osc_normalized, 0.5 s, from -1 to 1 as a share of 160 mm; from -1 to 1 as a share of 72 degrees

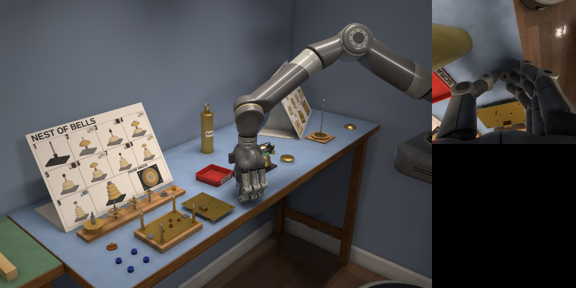R 457 521 24, 0 0 -100, -97 22 0, 21, tips 0 -22 176, 30 17 178, 0 22 179, -30 17 178. Camera -372 1380 701, 69 -61 -39, -66 -75 0

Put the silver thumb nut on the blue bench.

[0.000, 0.000, 0.000, 0.000, 0.000, 0.000, 0.51, 0.000, -0.055, -0.006, 0.000, 0.054, 0.000, 0.000, 0.032, -0.005, 0.000, 0.054, 0.000]
